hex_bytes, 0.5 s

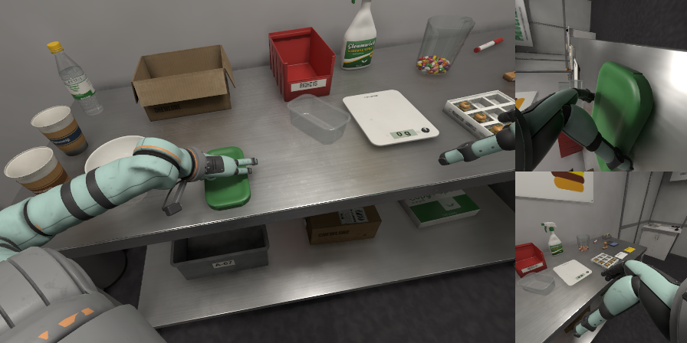R 214 192 208, -33 75 58, 87 0 50, 81, tips 13 -10 103, 18 89 104, 3 89 105. L -110 438 414, -10 79 61, -99 0 -16, 81, tips 16 18 100, 20 -91 100, 4 -106 95. Camera 454, -6 73 68, 100 8 0

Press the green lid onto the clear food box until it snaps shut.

80080080080080080000080080080080080080080080080064A6C06DA7B882C7B5000800800800800800800800800800
